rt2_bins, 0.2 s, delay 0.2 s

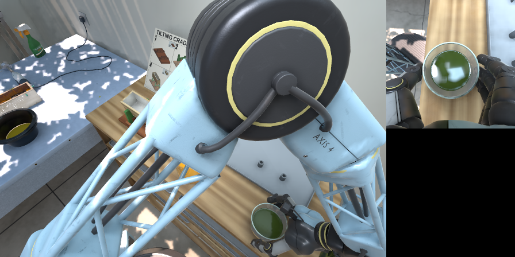R 122 -511 48, 46 34 -82, 59 -80 0, 113, tips 0 -70 176, 30 66 178, 0 66 178, -30 67 178. Base. Camera -10 -265 756, 62 -13 -78, -25 -97 -4

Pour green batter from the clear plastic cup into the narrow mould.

0 128 128 128 128 128 128 115 128 131 128 128 123 128 128 122 128 128 123 128 128 128 128
